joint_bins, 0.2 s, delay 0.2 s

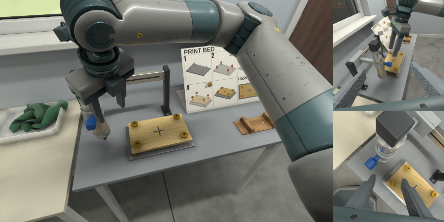R joints 100 13 -76 119 -92 98 69, 491 53 258, 30 12 -95, 59 -80 9, 61. L joints 23 66 29 130 -55 83 -10, 402 311 391, 37 -82 -44, -91 -41 0, 110. Torso joints 604. Base. Head -14 44. Camera 134 -17 573, 70 -17 -70, -24 -97 0

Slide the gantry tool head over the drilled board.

139 118 117 124 129 123 165 122 128 128 128 128 128 128 128 219 128 128 128 128 128 128
